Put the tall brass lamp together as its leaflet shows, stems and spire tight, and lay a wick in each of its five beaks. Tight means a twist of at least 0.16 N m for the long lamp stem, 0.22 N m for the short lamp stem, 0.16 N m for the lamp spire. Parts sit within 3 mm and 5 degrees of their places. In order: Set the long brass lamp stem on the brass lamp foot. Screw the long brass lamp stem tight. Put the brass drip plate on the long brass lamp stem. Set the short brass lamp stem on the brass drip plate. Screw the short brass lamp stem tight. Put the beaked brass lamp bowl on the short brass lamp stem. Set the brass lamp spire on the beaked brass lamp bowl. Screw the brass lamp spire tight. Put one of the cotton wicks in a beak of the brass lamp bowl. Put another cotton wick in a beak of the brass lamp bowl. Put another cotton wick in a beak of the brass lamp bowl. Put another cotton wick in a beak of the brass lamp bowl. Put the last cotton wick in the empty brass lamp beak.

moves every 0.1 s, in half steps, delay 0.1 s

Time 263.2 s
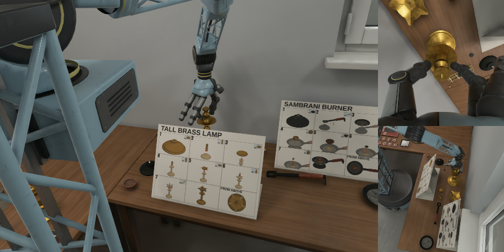C530 R506649534500600499428499431045t500465676i530624657m500533678r470624657e514502449

hold
hold
R500500500t500502500m500499500
Rt500506500m500495500
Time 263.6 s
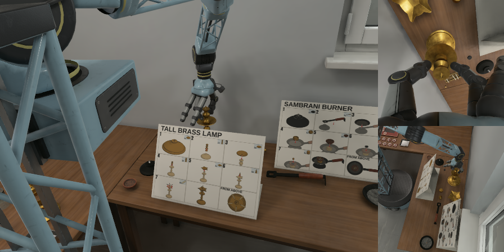C530 R506649534500600499432499426045t500465676i530624657m500533678r470624657e514502448

hold
Rt500506500m500495500
Rt500506500m500495500
Rt500506500m500495500
